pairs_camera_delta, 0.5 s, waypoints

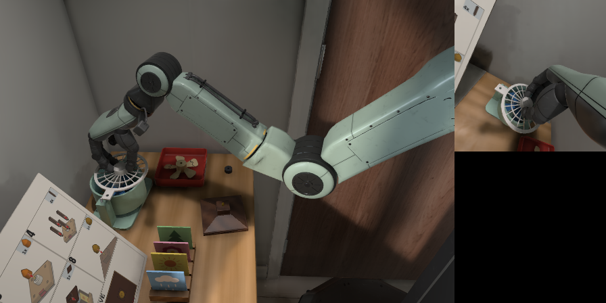R -252 29 787, 0 76 65, -99 -10 13, 23, tips 20 34 149, 31 77 150, 8 76 149, -13 51 69. Base. Camera 1426, 0 -76 -65

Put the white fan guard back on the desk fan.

position x=-21 y=+1 z=+8 rotation rx=+0.0 ry=+0.4 rz=+0.3 grip=-15 thumb thumb_x=+0 thumb_y=+6 thumb_z=-1 index index_x=-1 index_y=-5 index_z=-1 middle middle_x=+0 middle_y=-2 middle_z=-1 ring ring_x=+0 ring_y=+0 ring_z=+0 | base forward=+0 left=+0 turn_left=+0.0
